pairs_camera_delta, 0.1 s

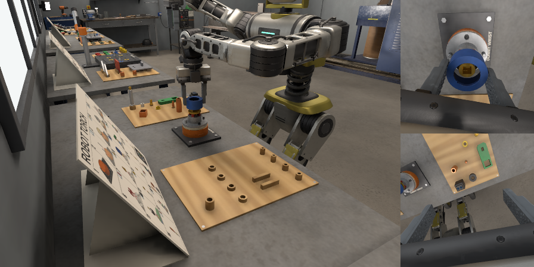R -111 -442 1128, 2 90 44, -30 -42 86, 110. L -21 -117 972, 3 90 44, 98 -12 18, 57. Base. Camera 1236, -2 -90 -44

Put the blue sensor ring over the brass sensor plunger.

R: position x=+0 y=+0 z=+0 | L: position x=+1 y=+18 z=+9 rotation rx=+0.0 ry=+0.0 rz=+0.1 grip=-10 | base forward=+0 left=+0 turn_left=+0.0
